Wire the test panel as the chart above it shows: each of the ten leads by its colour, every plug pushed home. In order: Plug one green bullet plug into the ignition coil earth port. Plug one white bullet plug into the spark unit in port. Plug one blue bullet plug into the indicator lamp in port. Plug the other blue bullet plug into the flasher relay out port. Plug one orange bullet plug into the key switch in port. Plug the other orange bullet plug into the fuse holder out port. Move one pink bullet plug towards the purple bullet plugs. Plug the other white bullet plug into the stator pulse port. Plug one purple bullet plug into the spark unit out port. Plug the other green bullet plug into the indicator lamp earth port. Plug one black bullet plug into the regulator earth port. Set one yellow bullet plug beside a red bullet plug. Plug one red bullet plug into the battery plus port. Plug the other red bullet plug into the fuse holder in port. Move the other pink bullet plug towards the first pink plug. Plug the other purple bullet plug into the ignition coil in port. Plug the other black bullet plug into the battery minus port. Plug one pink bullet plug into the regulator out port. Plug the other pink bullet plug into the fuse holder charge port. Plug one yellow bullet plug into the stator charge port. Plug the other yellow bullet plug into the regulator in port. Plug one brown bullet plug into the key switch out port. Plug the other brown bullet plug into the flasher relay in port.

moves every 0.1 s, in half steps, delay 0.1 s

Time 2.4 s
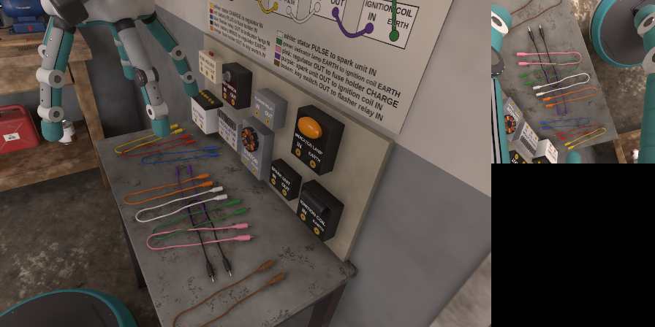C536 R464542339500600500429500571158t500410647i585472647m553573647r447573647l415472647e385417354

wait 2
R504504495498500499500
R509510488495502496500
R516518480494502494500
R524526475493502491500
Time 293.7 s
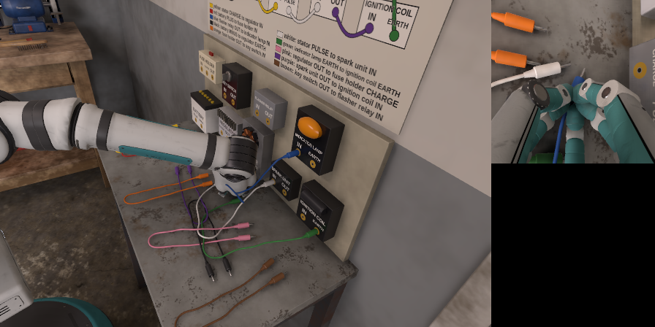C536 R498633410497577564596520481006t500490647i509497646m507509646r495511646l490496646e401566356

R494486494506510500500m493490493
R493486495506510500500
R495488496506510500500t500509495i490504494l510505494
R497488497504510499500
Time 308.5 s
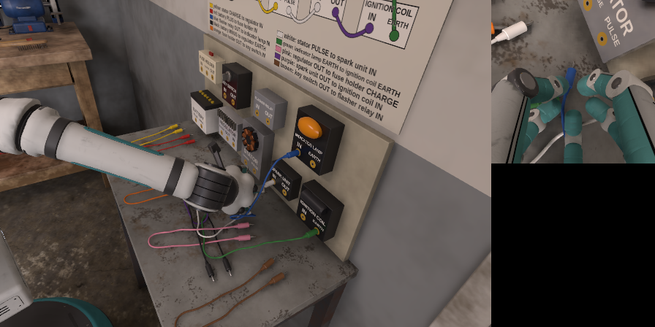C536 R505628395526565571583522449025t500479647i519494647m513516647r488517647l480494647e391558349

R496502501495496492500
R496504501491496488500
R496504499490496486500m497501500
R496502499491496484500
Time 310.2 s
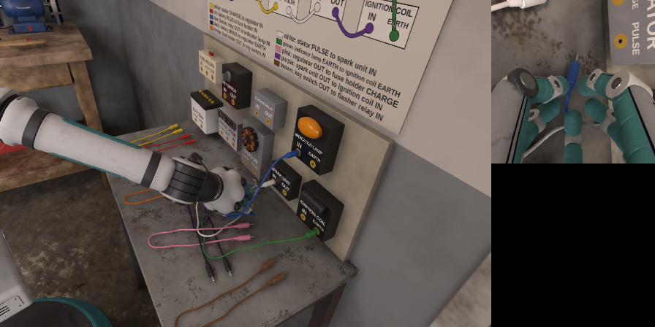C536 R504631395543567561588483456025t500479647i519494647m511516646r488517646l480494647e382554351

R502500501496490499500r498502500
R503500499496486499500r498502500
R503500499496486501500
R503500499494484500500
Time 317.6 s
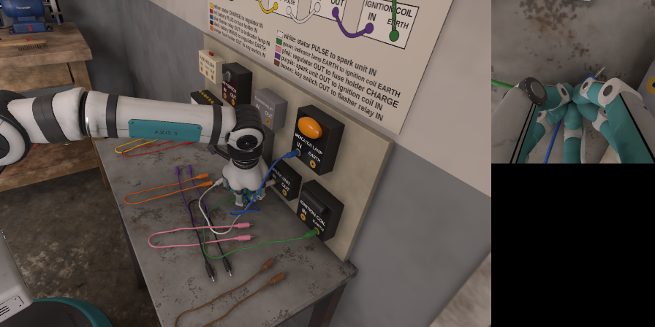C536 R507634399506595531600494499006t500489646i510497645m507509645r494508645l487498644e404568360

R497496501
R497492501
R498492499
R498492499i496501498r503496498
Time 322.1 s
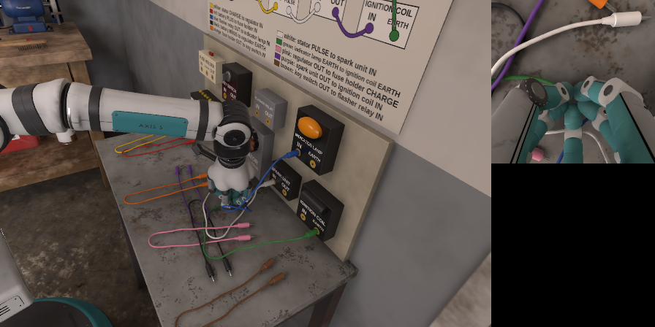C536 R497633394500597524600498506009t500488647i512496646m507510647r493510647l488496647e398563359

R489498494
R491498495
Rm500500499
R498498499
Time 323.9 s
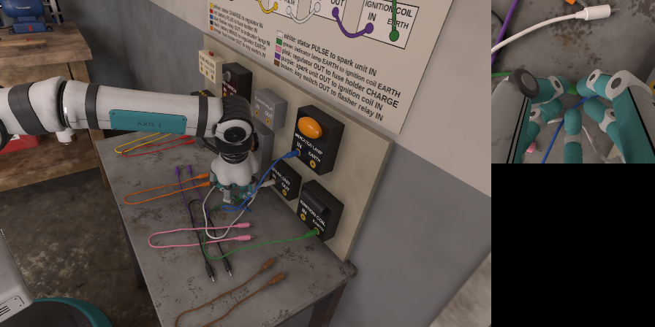C536 R501628397505595531600496498025t500479647i520494646m512516646r488516647l480494647e398563358

R516502508
R512502507
R509502505
R505500504
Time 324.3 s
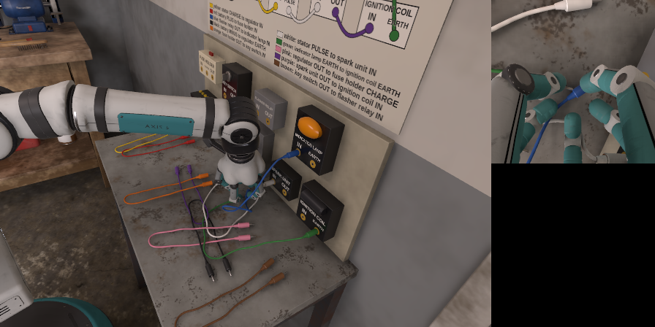C536 R505629399506594533600495496033t500475647i523493646m515520647r485520647l477492647e401566359

hold
hold
hold
R496500499498502495500t500498500i502499500m501502500r499504500l498499500
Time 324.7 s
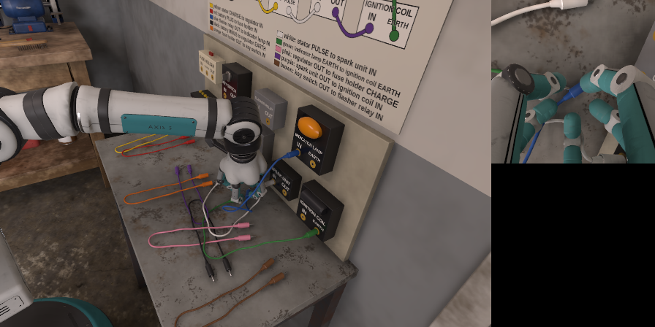C536 R506629399506594533600495496033t500475647i523493646m515520647r485519647l477492647e402566359

R494500498493504489500
R492500499490506486500r499504500
R493502502488506485500
R493502502486506484500
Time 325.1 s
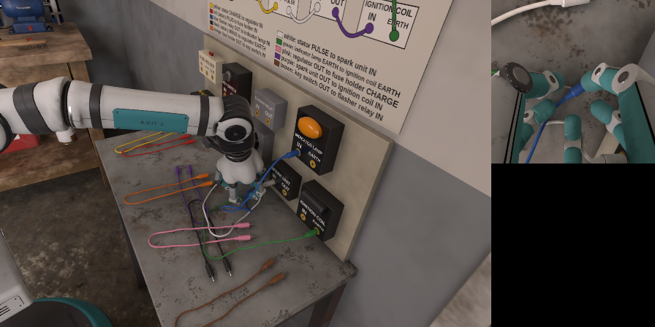C536 R505630399513595529599488493038t500474647i525492646m516522647r484522646l475492647e397563360

R491500501487506483500
R492500499490506486500
R494504500493504489500
R496510499496502492500r500499500
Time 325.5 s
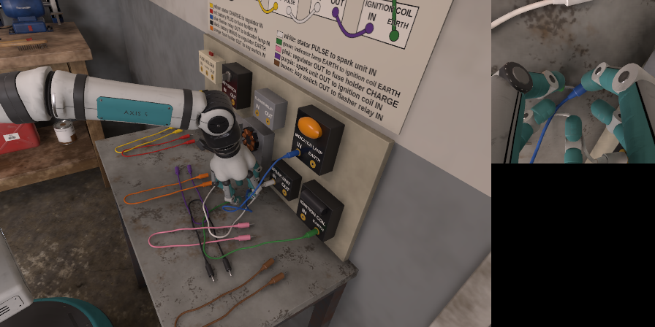C536 R504630399525595519597476491039t500473647i525492646m516522647r484523647l475492647e391559361

R496510499
R496508499501500498500
R498506499
R499504497
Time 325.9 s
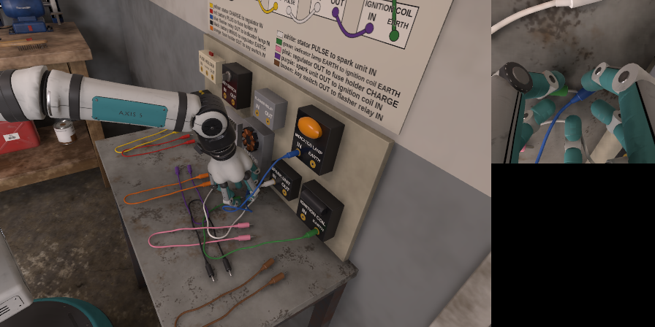C536 R504633399529594518596472490038t500473647i525492646m516522647r484523646l475492647e389558361

R499504497
R499502497
R498504499t500499500
R498506499
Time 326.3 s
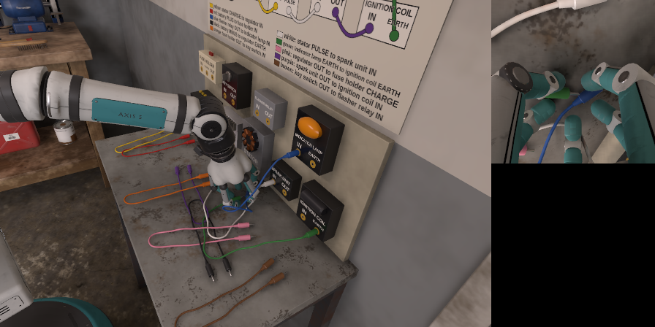C536 R503634399529594518596472490038t500474646i525492646m516522647r484522646l475492647e389558361

Rl499500500
R500498500t500497501
hold
Rt500497501
hold
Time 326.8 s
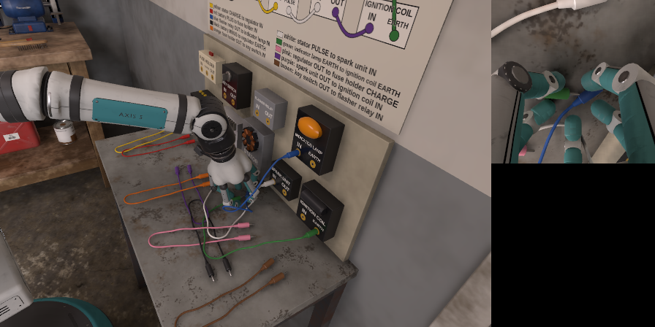C536 R504634399529594518596473490038t500474646i525492646m516522647r484522646l474492647e389558361

hold
Rt500497501
R499500497t500500501i498501500m499498500r501498500l502500500
R499502497t500501500i497501499m498497499r502497499l503501499
R501504498t500504498i494502497m496494497r504494497l507502497
R501504498t500505498i493502497m495494497r505494497l508502497
R500504500
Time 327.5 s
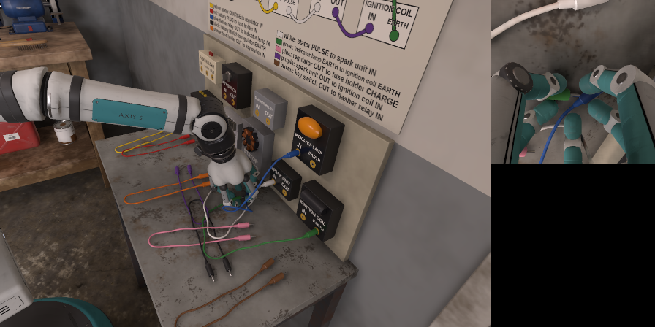C536 R504634399529594518596473490029t500477645i521493645m513518645r486518645l479493645e389558361

R498500499t500501500i498501499m499498499r501499499l502501499
Ri499500500m500499500r500499500l502500500
Rm500499500
Rt500501500i499500500l502500499
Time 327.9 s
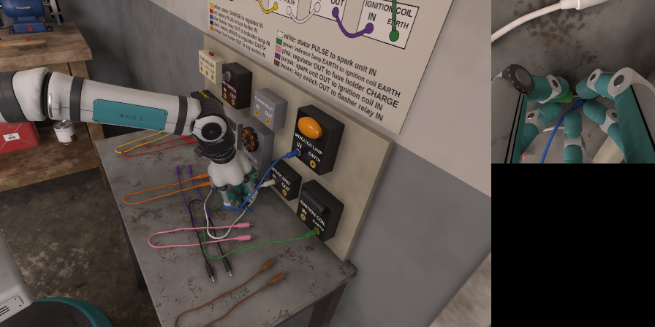C536 R504635399529594518596473490023t500479644i518494643m511515644r489516644l481495644e389558361

Rm499499500r501499500
Rl502500499
Ri499501500l502500499
R497498497t500501500r501499500
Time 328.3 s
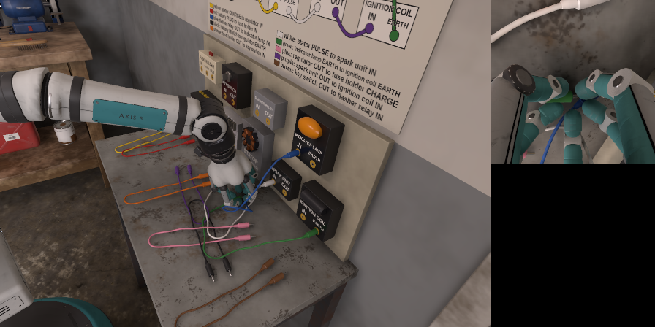C536 R504635399529594518596473490021t500480644i517494643m510514644r489515644l482495644e389558361

R495498496i499501500m499499500l503500500
R491496495t500501500i499500500
R489496494t500502500i499500500
R488496493i498500500r501499500l503499499
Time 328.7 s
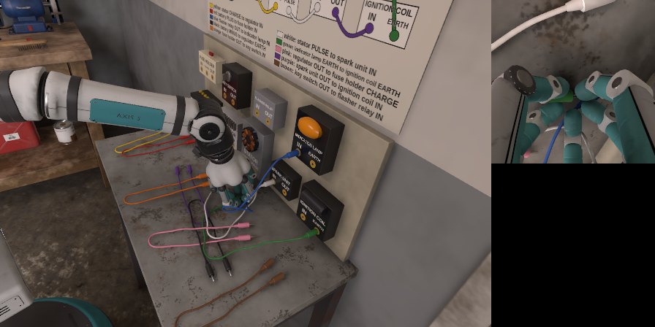C536 R502634398529594518596472490020t500480645i516495643m510513644r490514644l483496644e388558360

R486498493m499499500l503499499
R486498491t500503499r501499499l504499498
R486498491m499498499r501499499
R488496491i499501499
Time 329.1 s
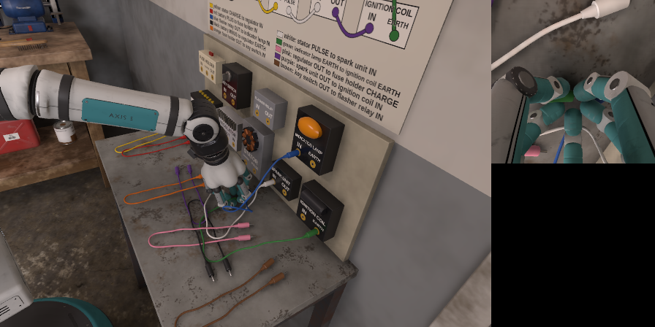C536 R500634397529594518596472490017t500481645i514495643m509512644r491513643l483496644e385556359

R489498494l504499499
R491498495t500501500i501500501m501502501r499501501l501499501
R493498495t500500501i502499502r499502502l500498501
hold
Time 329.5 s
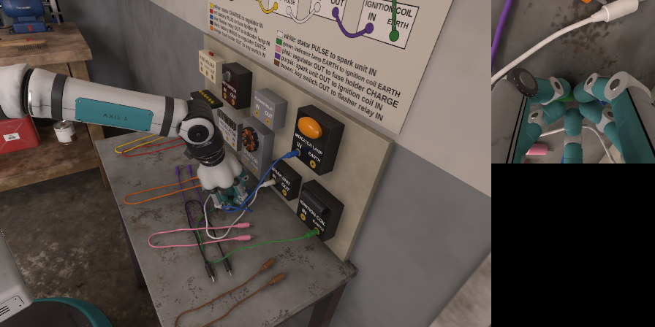C536 R498634396529594518596472490017t500482645i514495644m509512643r491513643l484497644e383555359

Rt500501500r500500501l501499500
Ri499500500m500500501
hold
Rl502499500
Rt500500499i501500500m501501500r499501500l500498500
Rt500497500i505499501m503504501r497504501l496497501
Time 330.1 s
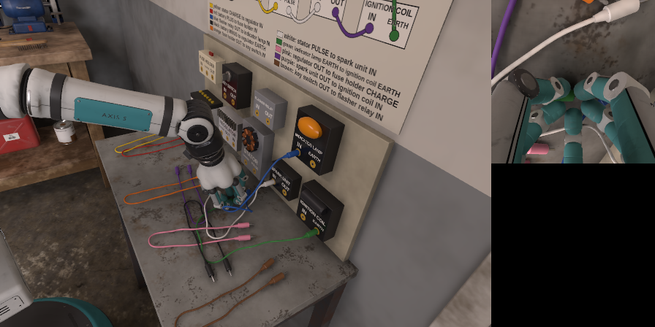C536 R498634396529594518596472490018t500482646i515495645m509513645r490514645l484497645e383555359

Rt500494501i508497502m505507502r495506502l493496502
Rt500494502i508497502l492496502
Rt500495501i505498501
Rl498499500
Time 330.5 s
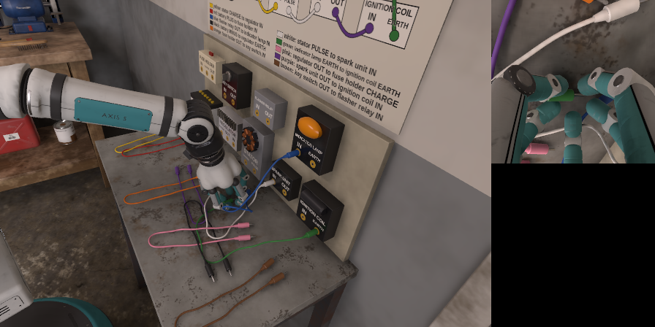C536 R498634396529594518596472490029t500478646i521493646m513519646r486518646l479493646e383555359

Rt500494501i502500500m501502500r499502500l497499500
R498498499
R498494499t500494502i501500500m501501500l498499501
R498488499
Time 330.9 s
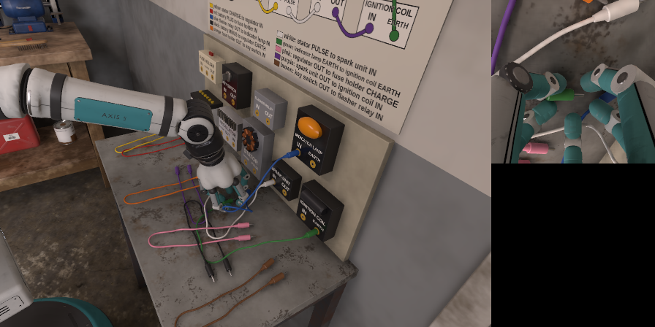C536 R498634396529594518596473490035t500475646i524492646m515521647r485520647l476492646e383555359

R499482497
R501478498t500501500l501500500
R508482501506502506500t500503500
R515488505514504516500t500503499i499500500m499499500r500499500l502501500
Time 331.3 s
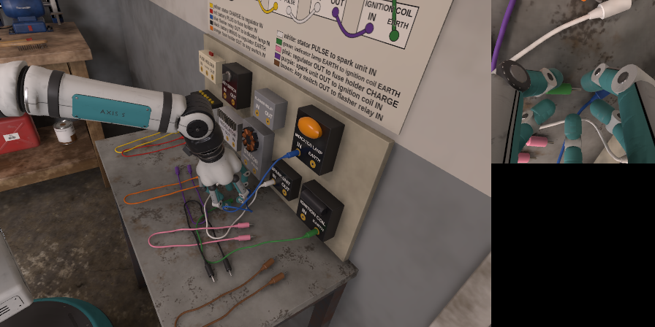C536 R498631396529594518596472490038t500471647i525492646m515521647r485521647l475492647e382555358

R519494505518504521500t500503499i498501499m498498499r502498499l503501499
R519494505518504521500i499500500m500499500r500499500l501500500
R520492503519504519500t500501500
R519492505519502519500
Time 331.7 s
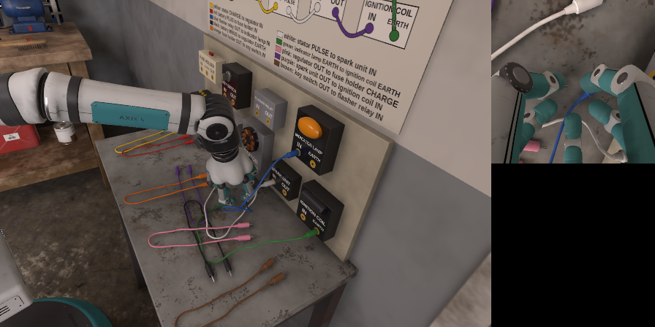C536 R501629397516595528598488485034t500474646i523493646m514520646r486520646l477492647e392559358

R518496504514502514500
R514502507506502506500
R511502506
R507502505
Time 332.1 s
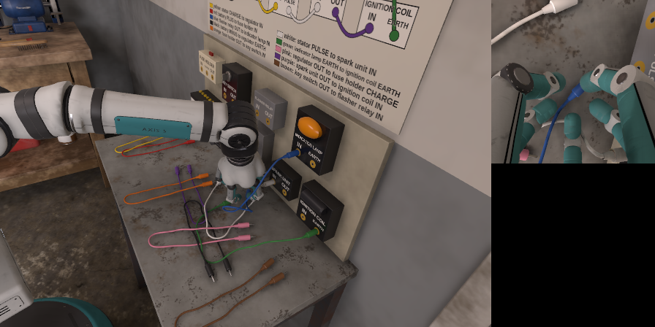C536 R505629399507593537598499482034t500475647i524492646m515520647r485520646l476492647e400565358

hold
R500498500
Rr501501500
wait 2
Rt500501500i499500500m499499500r501499500l502501500
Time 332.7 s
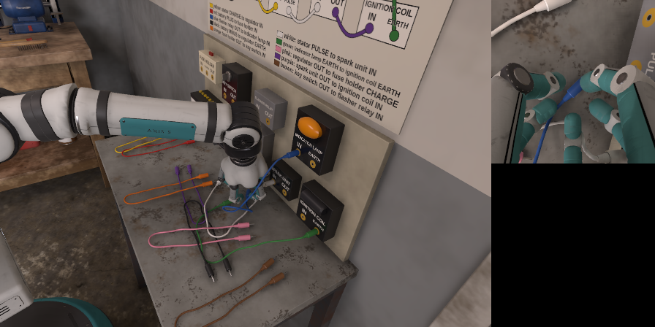C536 R506629399507593537598499482034t500475647i524492646m515520647r486520646l476492647e402566359

R499500502t500505500i496501500m497497500r502496500l504502500
R501506504499502502500t500503499i496501498m497497498r502497498l505502498
R501508504499504502500t500501500i499500500m499499500r500499500l501500500
R502506505501504503500r500501500l501500500
R501506504501504503500t500503499i497501499m498497499r502497499l504501498
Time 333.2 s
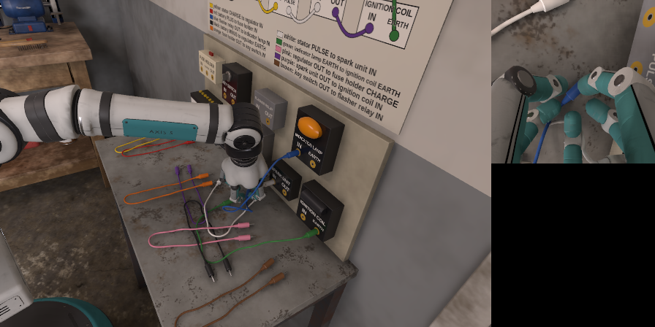C536 R507631400507593536598500481027t500478646i520493645m512517646r487517645l480494646e402567359

R501508503499504504500t500501500i500500501m500499500r500501500l501500500
R500510500499502504500i500501500m500499500r500501500
R500510500501502504500t500503499i496502498m497497498r502498499l504501499
R498506499t500501500i499500500m500500501r501500501l499500500
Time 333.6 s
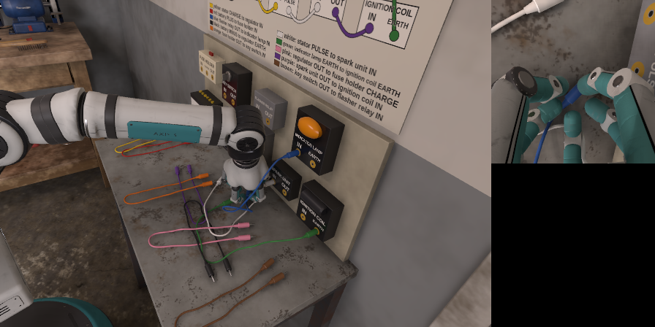C536 R507633401505593536598503478026t500479646i520493646m512516646r487517645l481494646e404568360

R498504499t500502499i497501499m498498499r501499500l502501499
R498506499t500504499i495502498m497496498r503496498l505502498
R498506499t500499501i501500501m501501501r499501501l498499501
R498506499
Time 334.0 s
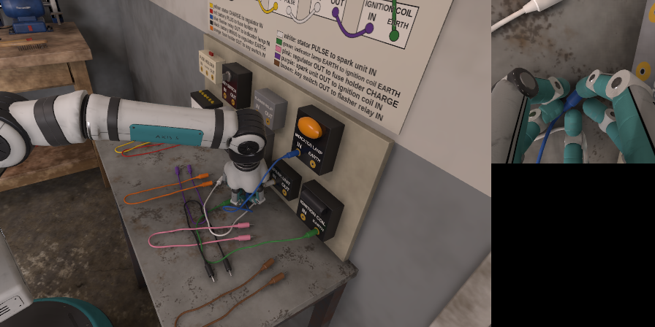C536 R507634401505593536597504477020t500482645i517495645m510514645r490515645l484495645e404569359

Rr497504503
R499504502499500502500i502499501r497503503l496499502
Rl495499502
hold
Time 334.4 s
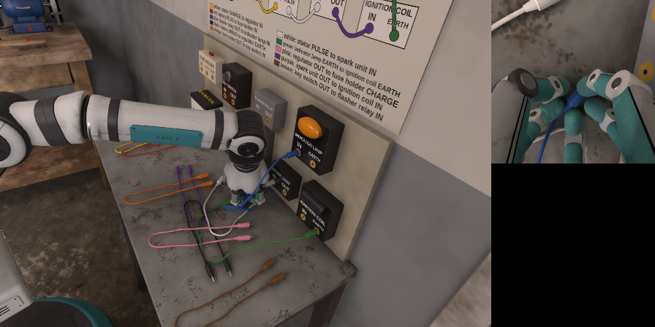C536 R507635401505593536597504477023t500480647i519494646m512516647r489515646l484494645e405569360

R498504499r497504502l495499502
Rt500501500i499500500m499499500r499502502l497500502
R496506499t500505500i495501500m497496500r502498501l502501502
Rr502497501l502501501
Rt500505500i495502500m497496500r502496501l503501501
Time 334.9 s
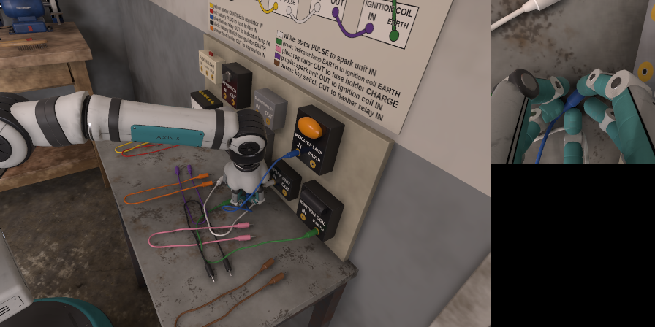C536 R507635401504593536597504477020t500481647i518494647m511515647r490514646l484494646e405569360

Rt500502499i497502498m498497498r501497499l501501499
Rt500505497i492504496m495493496r503493496l506503497
Rt500505497i491504495m495493495r504493495l507503496
Ri492504496m495493496r504493496
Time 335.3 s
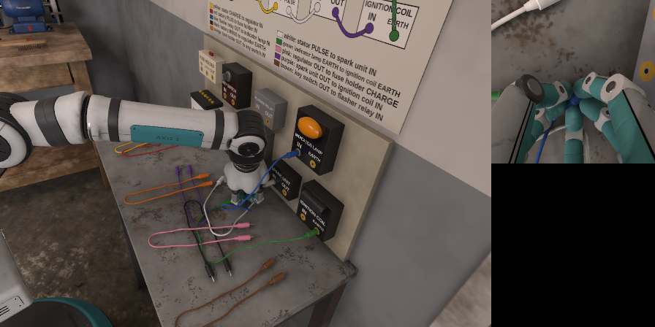C536 R507635401504593536597504477012t500487646i514494646m509512646r493512646l487495646e405569360

Rt500503499l506503497
hold
hold
hold
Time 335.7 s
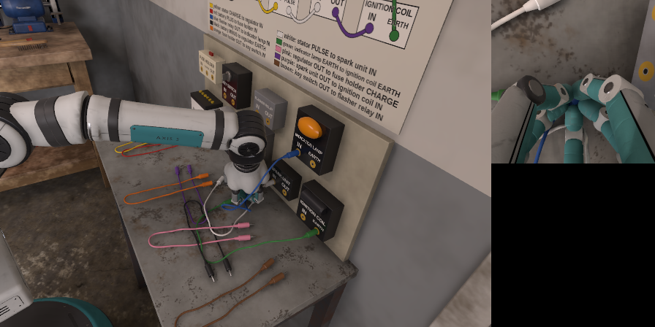C536 R507635401504593536597504477009t500489645i512494646m508511646r494511645l489495645e405569360

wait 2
R495506502
R492506504502500501500
R489506507
R486506510501502503500
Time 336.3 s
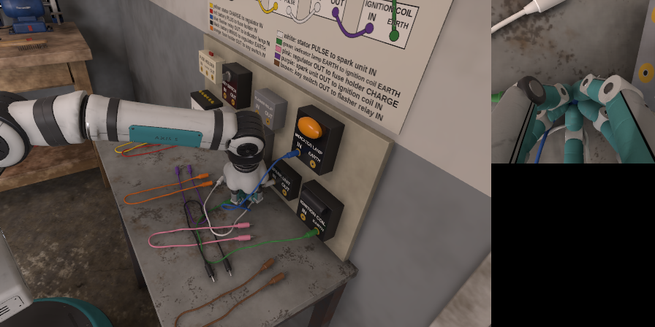C536 R507635401505593537597504477008t500489645i512494645m508510646r494510645l489495645e404568359

R484506514501502503500
R484506514504502501500
R484504514504502501500
R487504512505502504500
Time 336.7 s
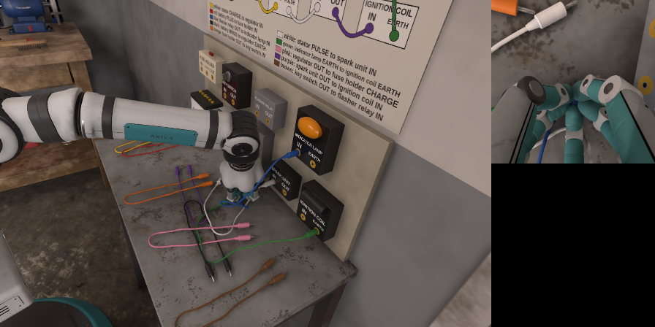C536 R504635403505592539597505475008t500489645i512494645m508510646r494511645l489495645e402567360

R487504512505502504500
R488504510505502504500
R486504510508504503500
R486502510511504504500
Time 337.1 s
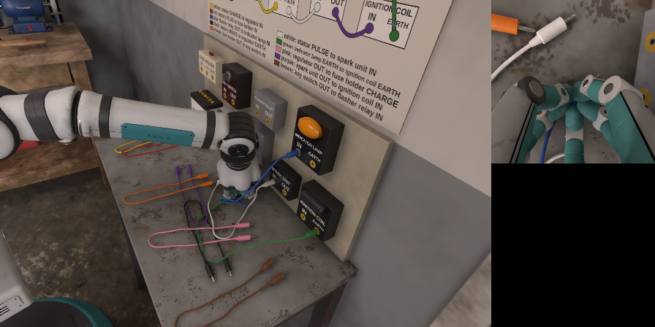C536 R502635406504591542596508473007t500489645i511495645m508509645r494511645l489496645e401566360

R487504508515504505500
R487504506516504504500t500502499m496496497r502494497
R489504507516504504500t500503498i494503496m495495496r503493496l505503497
R489504507516506504500t500504498i492503495m494494495r503492495l506503496
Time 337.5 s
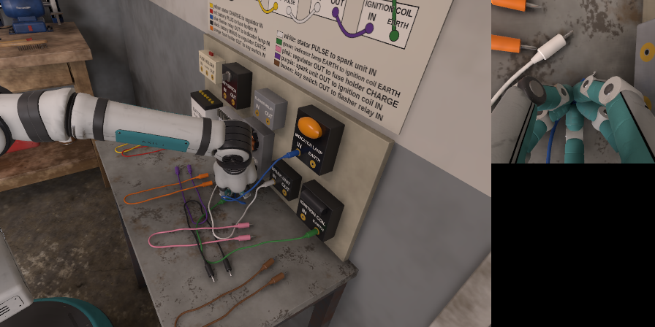C536 R500635408503586551595513471006t500489645i511496645m507508645r495510645l490496644e399564358

R492504504518504502500
R493502502519504500500i493503496
R496502501515504501500
R496500501513502500500
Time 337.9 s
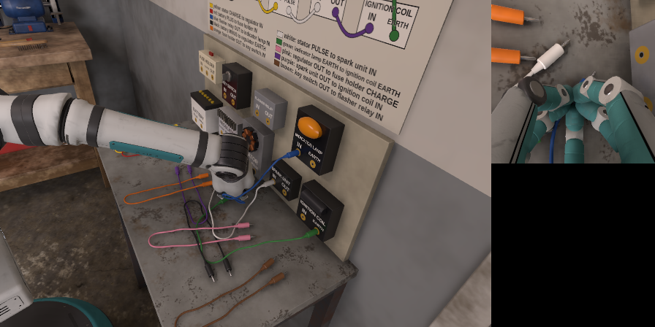C536 R499635409505579562594518470005t500490644i511496645m507508644r495510645l490496644e398563356

R496500501511502500500r504492496
R496500501508502501500
hold
R498500499
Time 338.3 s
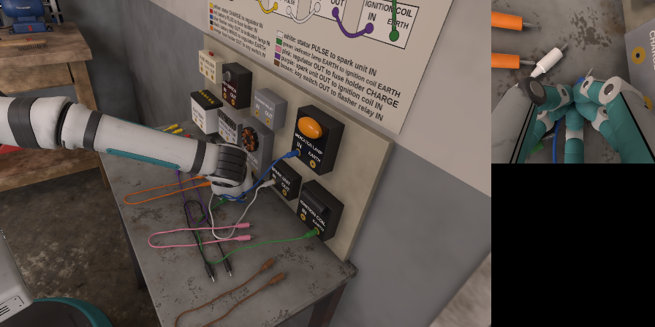C536 R499635409505574567593521470005t500490644i511496645m507508644r495510645l490496644e398563355

Rt500497502i503500502m501503502r497501501l496499502
Rt500498501i501500501m500502501r498499500l498500501
Rt500502499i496502498m497497498r502495498l503502498
R498498499t500506497i491504494m493493495r504491495l508503496
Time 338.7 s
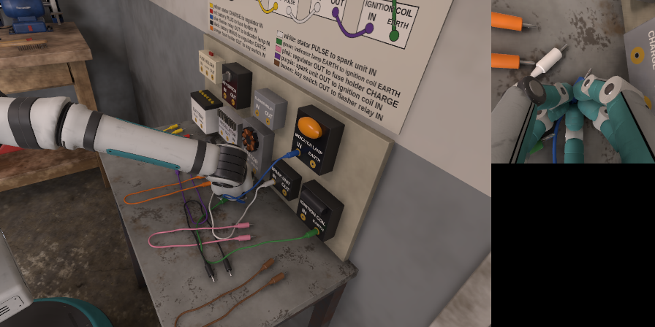C536 R499635409505574567593521470008t500488645i513495646m508509646r494510645l489495645e398563355

Rr504492495
hold
Ri493503496
Rr504492495
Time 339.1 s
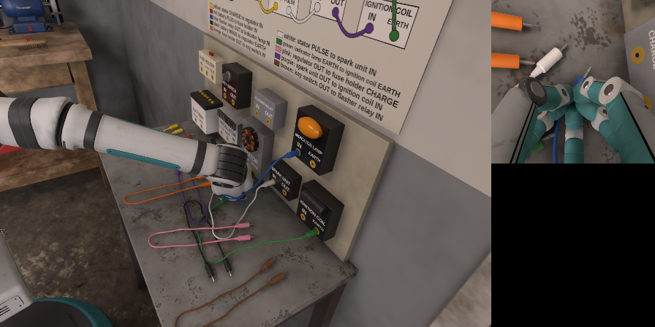C536 R499635409505574567593521470005t500490645i511496645m507508645r495509645l490496645e398563355

Rt500503498i494502497m495495496r503493496l506503496
R497500501t500499499i498501498m498499498r500497498l502502498
Rt500494501i504499501m502505501r496503501l496500501
Rt500493502i506499502m504507502r495505502l493499502
Rt500494502r494505502l493499503
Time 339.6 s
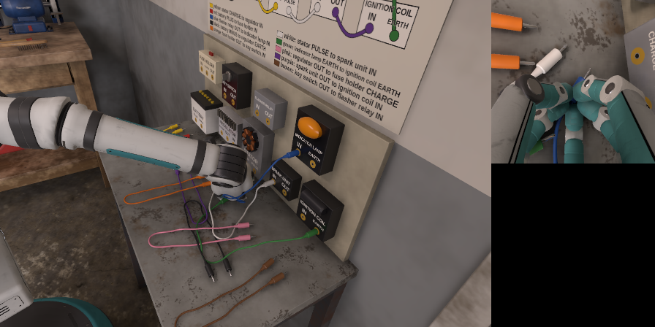C536 R499635409505574567593521470010t500486645i513495645m508510645r494510645l489495645e398563355

Rr494506502l492499503
Ri502499500r493506502l492499503
R497502501r493506503l491498503
Rl490498503
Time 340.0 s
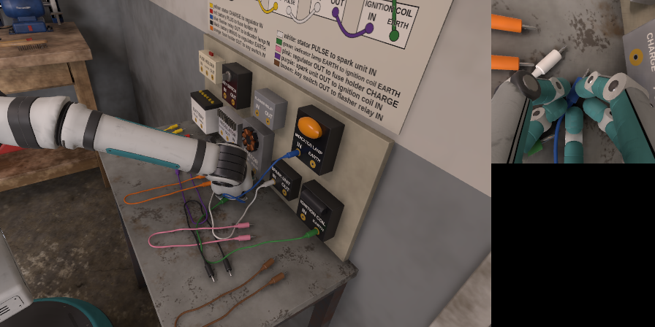C536 R499634410505574567593521470019t500482647i517495646m511515647r492513644l487495645e398563355

Rr493506504
R498506499l490498504
Rr493506504
hold
Rr492507505l490498505
Rl489498505
hold
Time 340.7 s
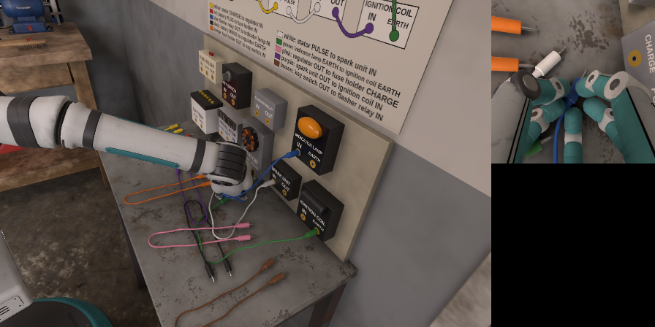C536 R499634410505574567593520470020t500482647i517494646m511515647r490513645l484495645e397563355

Rl489497505
Rt500498500i502500501m501501500r490509505l486496505
R499510502i502500501r490510505
R499510504i501500500r490511505l485496505
R499512504
R499512504r490512505l485496505
Rl485495505
